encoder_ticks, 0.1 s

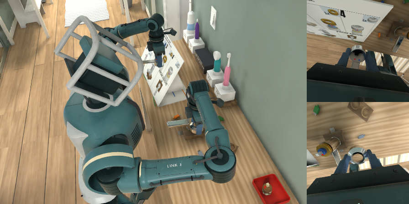R joints 96 12 -88 102 -83 93 -93, 375 23 184, -1 0 -100, 5 -100 0, 54. L joints -20 88 48 126 106 -115 41, 288 388 264, -1 0 -100, 6 -100 0, 44. Torso joints 431. Base. Camera 163 -657 1062, 5 70 -71, 98 -16 -9
3140,2189,1050,3207,1101,3101,988,54,1824,3046,2598,3480,3254,744,2517,44,431,0,0,2048

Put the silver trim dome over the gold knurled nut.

3156,2129,1064,3144,1115,3114,988,44,1824,3046,2598,3480,3254,744,2518,34,431,0,0,2048
